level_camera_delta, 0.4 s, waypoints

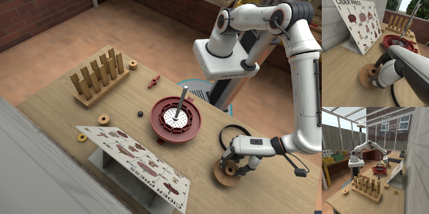R 348 708 162, -20 91 -36, -88 0 48, 19, tips 21 36 177, 21 92 178, 10 62 93, -14 58 82, -30 59 75. Base. Camera 783, 7 84 54, 100 -8 0

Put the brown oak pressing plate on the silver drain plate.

R467412539500500500486t501516496i502485496m500502496r499500499l500501498 B500500500
